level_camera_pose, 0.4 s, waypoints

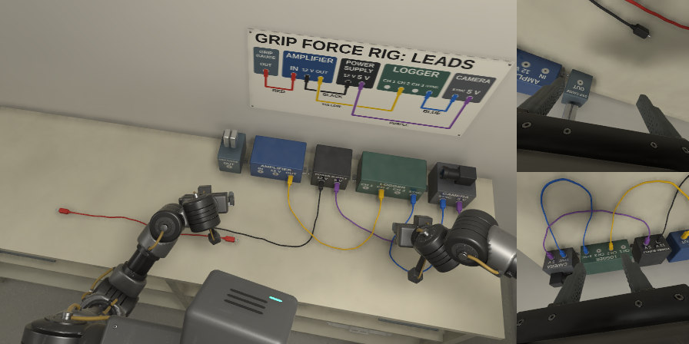R 366 1025 394, 4 85 53, -100 0 7, 55. L -142 1101 515, -4 82 57, -100 0 -6, 110. Base. Camera 1235, 0 88 47, 100 1 0
R591756349504585553400500507055 L465775379496582557400500494110 B500500500

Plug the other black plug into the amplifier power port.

L464776379493583556401500489103
